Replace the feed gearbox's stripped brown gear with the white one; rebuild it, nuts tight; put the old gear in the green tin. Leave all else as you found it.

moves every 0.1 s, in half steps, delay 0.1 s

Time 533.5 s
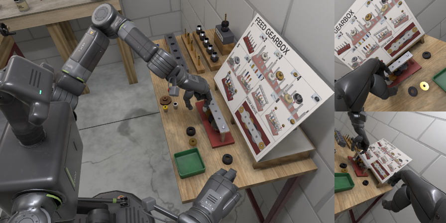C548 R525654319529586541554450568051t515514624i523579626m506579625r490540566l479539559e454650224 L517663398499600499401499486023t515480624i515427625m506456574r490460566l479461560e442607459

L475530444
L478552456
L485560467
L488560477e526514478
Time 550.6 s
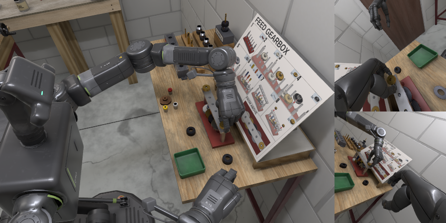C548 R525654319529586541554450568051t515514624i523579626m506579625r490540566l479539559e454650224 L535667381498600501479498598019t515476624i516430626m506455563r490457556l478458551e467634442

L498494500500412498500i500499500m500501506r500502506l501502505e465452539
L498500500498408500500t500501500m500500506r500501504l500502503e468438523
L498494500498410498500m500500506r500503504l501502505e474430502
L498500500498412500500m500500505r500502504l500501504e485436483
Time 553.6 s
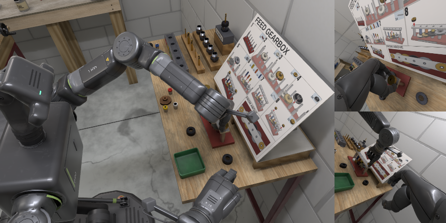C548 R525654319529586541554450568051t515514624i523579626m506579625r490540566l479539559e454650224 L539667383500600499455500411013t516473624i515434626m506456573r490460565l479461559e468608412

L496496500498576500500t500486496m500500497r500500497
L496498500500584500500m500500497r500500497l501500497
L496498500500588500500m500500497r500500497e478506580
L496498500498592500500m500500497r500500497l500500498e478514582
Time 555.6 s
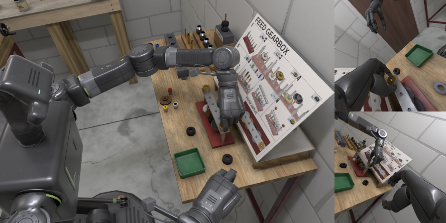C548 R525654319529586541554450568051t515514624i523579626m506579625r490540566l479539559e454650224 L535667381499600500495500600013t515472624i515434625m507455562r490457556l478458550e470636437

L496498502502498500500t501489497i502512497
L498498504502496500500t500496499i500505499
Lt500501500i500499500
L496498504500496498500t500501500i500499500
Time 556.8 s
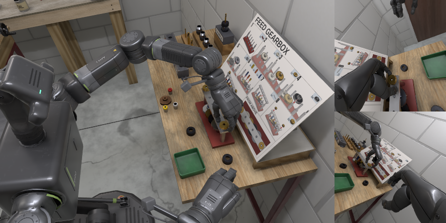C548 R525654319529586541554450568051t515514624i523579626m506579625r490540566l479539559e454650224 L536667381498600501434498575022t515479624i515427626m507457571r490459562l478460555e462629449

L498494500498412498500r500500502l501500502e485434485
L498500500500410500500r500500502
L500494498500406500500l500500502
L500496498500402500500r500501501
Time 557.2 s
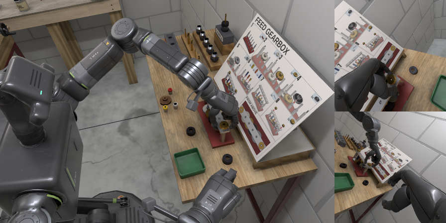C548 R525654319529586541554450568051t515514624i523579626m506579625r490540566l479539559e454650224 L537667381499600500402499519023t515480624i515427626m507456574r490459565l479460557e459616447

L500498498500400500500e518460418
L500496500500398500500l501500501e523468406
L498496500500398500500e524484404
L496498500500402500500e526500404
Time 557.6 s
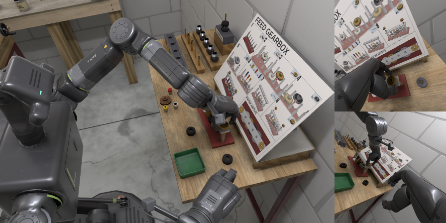C548 R525654319530586541554450568051t515514624i523579626m506579625r490540566l479539559e454650224 L539667381500600499414499448023t515480624i515427626m507456574r490460566l479461559e462607431

L496502500500412502500e525514410
L498498500500426502500
L496498500500444502500
L496498500500464500500
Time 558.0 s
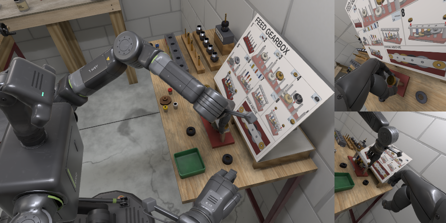C548 R525654319529586541554450568051t515514624i523579626m506579625r490540566l479539559e454651224 L539667383501600499459499409023t515480624i515427626m507456574r490460566l479460559e467609414

L496500500500480500500
L496500502
hold
hold
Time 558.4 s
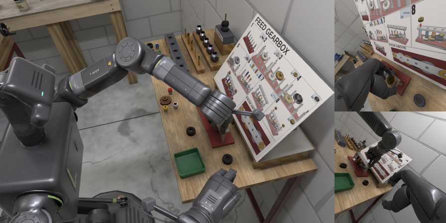C548 R525654319530586541554450568051t515514624i523579626m506579625r490540566l479539559e454651224 L539667383501600499471499404023t515480624i515427626m507456574r490460566l479460559e469611409

hold
Lt500495500i500506500
L496496500500502500500
Lt500495500i500506500
L498496502500504500500t500496500i500502500
L498498502500508500500t500496500
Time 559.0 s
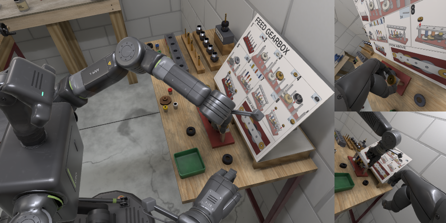C548 R525654319529586541554450568051t515514624i523579626m506579625r490540566l479539559e454651224 L539667383500600499470499405016t515475624i515431626m507456574r490460566l479460559e469611409

L498498502500514500500t500496500
L498498502500528500500t500498500i500505499
L498498502500544500500t500494498i501511497m500500499r500500499l500500499e487482539
L496498504500562500500t500488497i502516496m500500497r500500497l500500497e482480556
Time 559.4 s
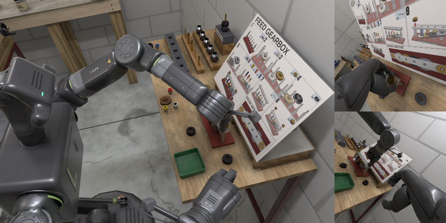C548 R525654319529586541554450568051t515514624i523579626m506579625r490540566l479539559e454651224 L539667383500600499463499407013t515472625i515431626m507456574r490460566l479460559e468610413

L496498502500576498500t500486496i502516496e480486572
L496498502498584500500m500500497r500500497l500500498e480498582
L496498502498588500500t500485496m500500497r500500497l500500498e479506584
L496500502500590500500t500486496m500500497r500500497l501499498e480520582
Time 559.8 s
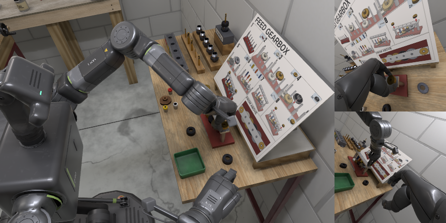C548 R525654319529586541554450568051t515514624i523579626m506579625r490540566l479539559e454650224 L539667381499600499419499442012t516472624i515434626m507456570r490460563l479460556e464606427

L496498502500592500500m500500497r500500497l501499498e482530578
L496498502498592500500e486538571
L496498502498590500500m500500497r500499497l500500498e491548561
L498498502498588500500e498554546
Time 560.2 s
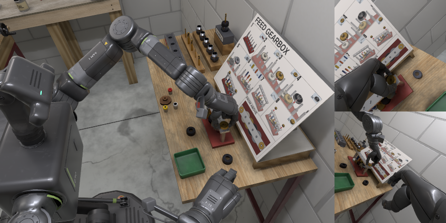C548 R525654319529586541554450568051t515514624i523579626m506579625r490540566l479539559e454650224 L538667380499600500400499506012t516472624i515434626m507456567r490460559l479459554e459612443

L498498502498588500500t499487496i503516495m500500497l500500498e509572533
L500498502498590500500e519580517
L500500504498590500500m500499499r499499499l500499499
L498498504500588500500
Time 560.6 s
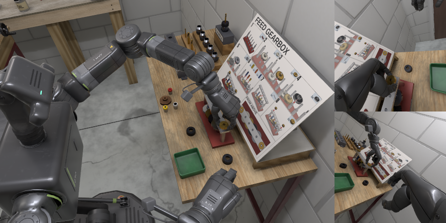C548 R525654319530586541554450568051t515514624i523579626m506579625r490540566l479539559e454650224 L536667380499600500424499565012t516472624i515435625m507456563r491459557l479459552e460625450

L498498504500584500500
L498500504500570500500t500485496i502514496r500498499
L498500504500556500500
L498498504500540500500
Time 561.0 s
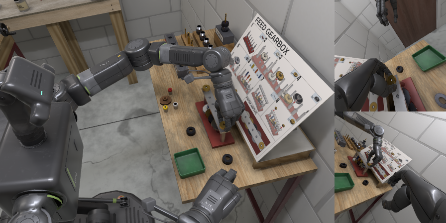C548 R525654319530586541554450567051t515514624i523579626m506579625r490540566l479539559e454650224 L535667381499600501473499596013t516472624i516435625m507455563r490458556l478459551e467635444

L498498502500526500500
hold
L498498502502504500500
hold
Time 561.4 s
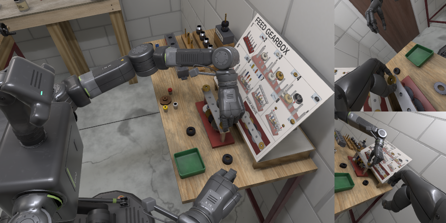C548 R525654319529586541554450568051t515514624i523579626m506579625r490540566l479539559e454650224 L535667381499600500494500600012t516472624i516434626m507455563r490457556l478458551e470636438

hold
Lt500492498i501508498e500492498
L498498504500498500500t500499500i500501500
L498498504500496500500t500501500i500499500
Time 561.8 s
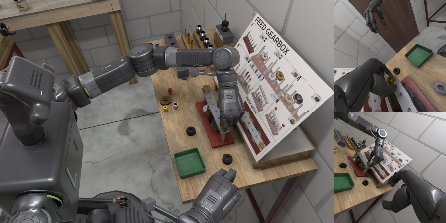C548 R525654319529586541554450568051t515514624i523579626m506579625r490540566l479539559e454651224 L535667381499600501495499600013t516472624i516434626m507455563r490457556l478458551e470635438

L498498502500494500500t500502500i500499500
L498498502500492500500t500502500i500499500
L498498502500486500500t500503500i500498500
L496498502500466500500t500505500i500495500m500501504r500501502l500501502
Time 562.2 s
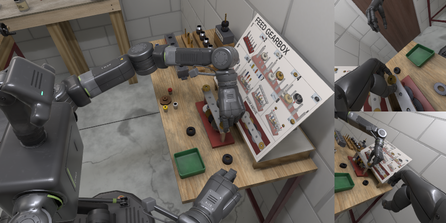C548 R525654319529586541554450568051t515514624i523579626m506579625r490540566l479539559e454651224 L535667381499600501490499600016t516474624i516432626m507455563r490457556l478458551e469635439

L496498502500446500500t499504500m500500506r500502506l500502505
L496496502500428500500m499500506r500501505l500501504e468474549
L498496500500412498500i499500499m499500506r500501502e465454541
L498496498500410498500m500501505r500500502l500500502e468440525
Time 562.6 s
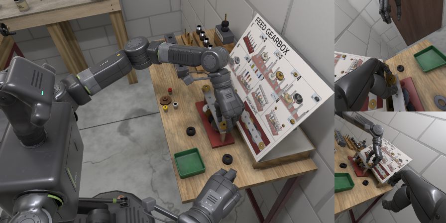C548 R525654319529586541554450568051t515514624i523579626m506579625r490540566l479539559e454651224 L536668381498600501455498589023t515479624i516427626m507455569r490459561l478460555e464632447

L496498498498410500500m500500502e478434504
L498500500498412500500m500500502r500500502
L500494498500410498500r500500502l500500502
L498498498500406500500r500500502
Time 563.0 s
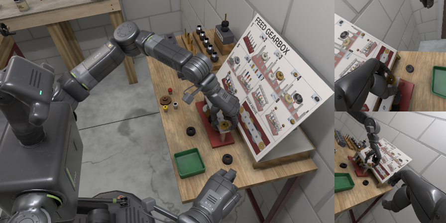C548 R525654319529586541554450568051t515514624i523579626m506579625r490540566l479539559e454650224 L537667380499600500410499543022t515479624i515427625m506456573r490459563l478460557e459619449

L498496500500402500500r500500502e511450433
L498496500500400500500r500501502l501501501e518456418
L498496500500398500500e523470408
L498496500500400500500e526486404
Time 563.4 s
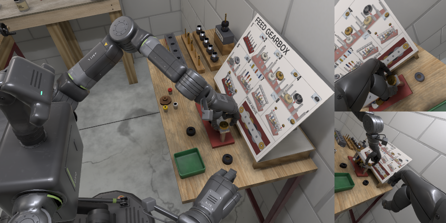C548 R525654319529587541554450568051t515514624i523579626m506579625r490540566l479539559e454650224 L538667381499600499403499474022t515479624i515427625m506456574r490459565l478460559e461609436

L496502500502402502500e528502401
L498496500500412502500e525510410
L496498500500426502500e520518422
L496500500500444502500
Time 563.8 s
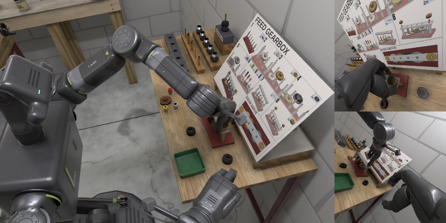C548 R525654319530586541554450568051t515514624i523579626m506579625r490540566l479539559e454650224 L539667382501600499443499418022t515479624i515427625m506456574r490460566l479461559e466607418

L496498498500462500500
L496498500500480500500
hold
L496498502500498500500
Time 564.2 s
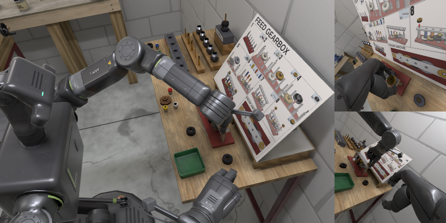C548 R525654319529586541554450568051t515514624i523579626m506579625r490540566l479539559e454651224 L539667383501600499470499405022t515479624i515427625m506456574r490460566l479461559e469610409

hold
hold
L498498502500502500500t500497500i500502500
Lt500495500i500504500
L496498502500502500500
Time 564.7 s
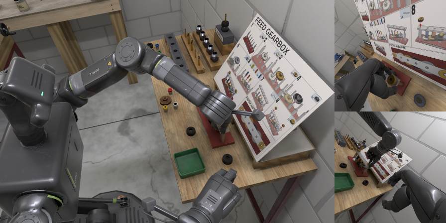C548 R525654319529586541554450568051t515514624i523579626m506579625r490540566l479539559e454651224 L539667383500600499471499404021t515478624i515427625m506456574r490460566l479461559e469611409

L498498500500504500500t500496500i500504500
L498498500500508500500t500496500i500504500
L496498502500514500500t500496500i500504500
L496498502500528500500t499496500i500499500
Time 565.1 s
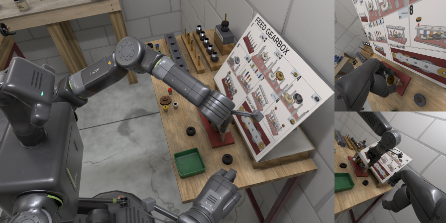C548 R525654319529586541554450568051t515514624i523579626m506579625r490540566l479539559e454651224 L539667383500600499468499405014t515473624i515431625m506456574r490460566l479461559e469610410

L498498502500544500500t500497499i501504499
L498498504498562500500t500492498i501510498m500500498r500500498l500499498e485484557
L496498504498576500500t501488496i502515496m500500497r500500497l501500497e480484572
L496498504500584500500t500487496m500500497r500500497l501500497e478494580
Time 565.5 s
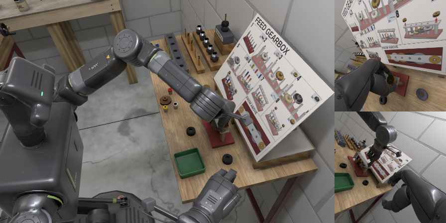C548 R525654319529586541554450567051t515514624i523579626m506579625r490540566l479539559e454651224 L539667382500600499440499420012t516471624i515432625m506456574r490460565l479461559e466608418

L496498504500588500500t500486496m500500497r500500497l501500498e479508584
L496498502498590500500t499486496i502513497m500500497r500500497l500500498e479520586
L498498502498590500500m500500497r500500497l500500498e482530580
L498498502498592498500m500500497r500500497l500500498e484536572
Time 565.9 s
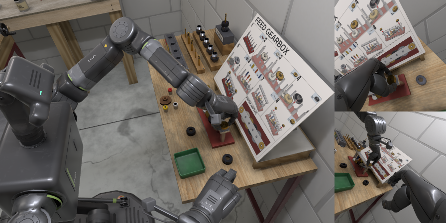C548 R525654319529586541554450568051t515514624i523579626m506579625r490540566l479539559e454650224 L538667381499600500404499472012t517471624i515433625m506456569r490460561l479461555e461608436

L496498504498592498500
L498498504498590500500m500500497r500499498l500499498
L500498504498588500500
L500498504498588500500i502514496m500500497r500499498
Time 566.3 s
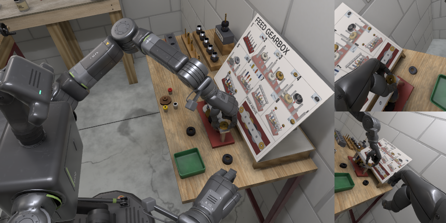C548 R525654319529586541554450568051t515514624i523579626m506579625r490540566l479539559e454650224 L537667380499600500404499530011t516471624i515433625m506456566r490460559l479461553e459618448

L500498504500588500500
L500498502500584500500m500499498r499499499l500499499e528548476
L500498502498582502500e533536459
L498498502498572502500e532528451
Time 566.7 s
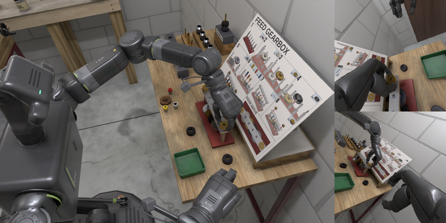C548 R525654319530586541554450568051t515514624i523579626m506579625r490540566l479539559e454650224 L535667381499600501448498585012t516471624i516433625m507456563r490459557l479459552e463630448

L498498502498560500500r500498499e528520452
L498498502498542500500
L498498502500526502500
L498498502500514502500
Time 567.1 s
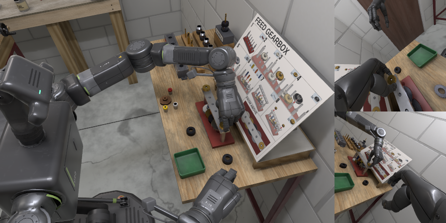C548 R525654319529586541554450568051t515514624i523579626m506579625r490540566l479539559e454650224 L535667381500600501489499599012t516471624i516433625m506455562r490457556l478459551e468634440

hold
hold
L498498500500498500500t499488497i501512497
Lt500495499i501505499
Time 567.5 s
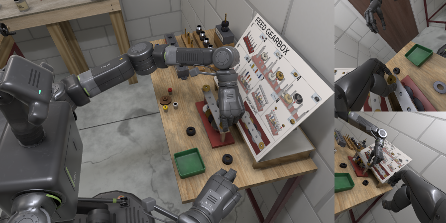C548 R525654319529586541554450568051t515514624i523579626m506579625r490540566l479539559e454650224 L535667381499600501495499600012t516471624i516433625m506455562r490457556l478459551e469634438

L498498502500496500500t500501500i500499500
L498498502500496500500i500499500
L498498502500492500500t500501500i500498500
L498498500500484500500t500502500i500498500
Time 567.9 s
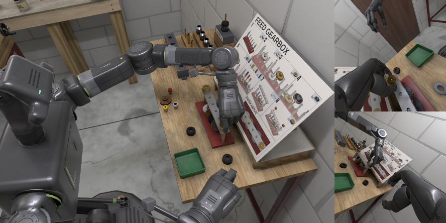C548 R525654319529586541554450568051t515514624i523579626m506579625r490540566l479539559e454650224 L535667381499600501492499600015t517473624i516431625m506455562r490457556l478459551e469634438

L496498500500466500500t500505500i500496500m500500501
L496498502500446500500t499506500m500501505r500501502l501502503
L496498502500426500500m500502507r500502506l500502505e468470549
L496496500500414498500t499502500m500502508r500501504e465450541
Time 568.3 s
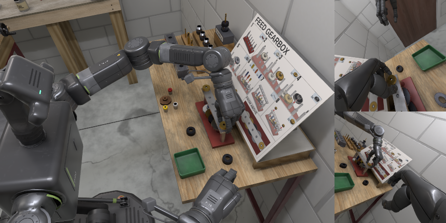C548 R525654319529586541554450568051t515514624i523579626m506579625r490540566l479539559e454650224 L535668381498600501461498592022t516478624i516427625m506456566r490458557l479460553e466633445

L496494500500410498500i499500500m500500506r500503504e466430523
L496498500498410500500m500499504r500502504l501500502e474430502
L498494498498414500500e482430481
L498500498500414500500l500500502
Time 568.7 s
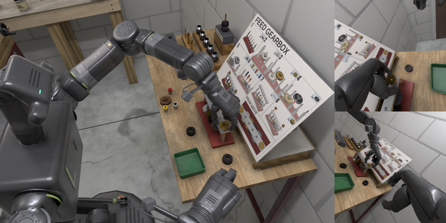C548 R525654319530586541554450568051t515514624i523579626m506579625r490540566l479539559e454650224 L536667380499600500413499550023t515479624i515427625m507457573r490461564l479461557e459620450

L500498500500410500500m500500501r500499501l500500502
L500496500500404500500r500499501e509450431
L498498500500400500500r500499501e515456417
L498498500500398498500r500500501l500500501e523474408
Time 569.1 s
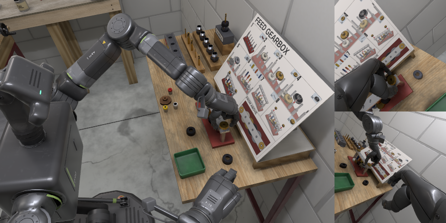C548 R525654319529586541554450568051t515514624i523579626m506579625r490540566l479539559e454650224 L538667381499600499401499485023t515479624i515427625m507457574r490460565l479461559e459608440

L498496500500398498500e529494407
L498500500500400502500e531512405
L498496500500410502500e527516410
L496500500500424502500e522522424
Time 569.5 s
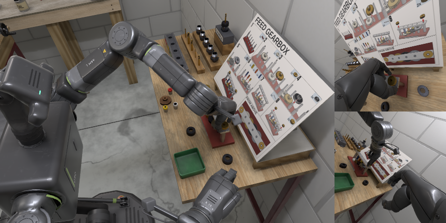C548 R525654319529586541554450568051t515514624i523579626m506579625r490540566l479539559e454650224 L539667382501600499436499423023t515479624i515427625m507457574r490460566l479461560e464605421

L496496500500442500500e517520440
L494498500500462502500e515522461
L496500500500480502500e511520481
hold
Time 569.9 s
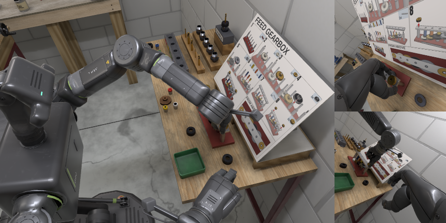C548 R525654319529586541554450568051t515514624i523579626m506579625r490540566l479539559e454650224 L539667383501600499467499406023t515479624i515427625m507457574r490460566l479461560e468609409

L498498502500498500500
hold
L496498500
hold
hold
